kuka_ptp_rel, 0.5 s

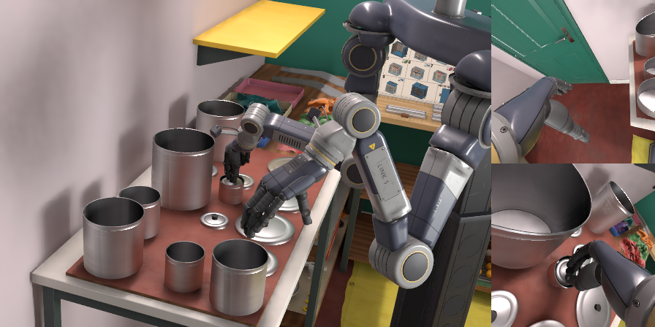R joints 37 -3 1 103 -25 -80 54, 299 -465 85, 1 9 -100, -3 -100 -9, 10, tips 15 34 124, 24 60 125, 6 58 125, -10 43 56, -22 41 51. L joints 20 35 -20 121 12 -115 10, 459 202 338, 0 0 -100, -100 0 0, 96, tips 15 12 123, 21 -106 124, 4 -106 125, -13 -107 122, -28 -104 102. Torso joints 728. Base. Camera 896 1106 910, -34 -84 -42, -94 33 9

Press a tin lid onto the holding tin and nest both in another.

R: PTP_REL {A1 -0.02, A2 -0.23, A3 0.03, A4 -0.90, A5 -0.08, A6 1.03, A7 0.48}
R: GRIP(0.0)
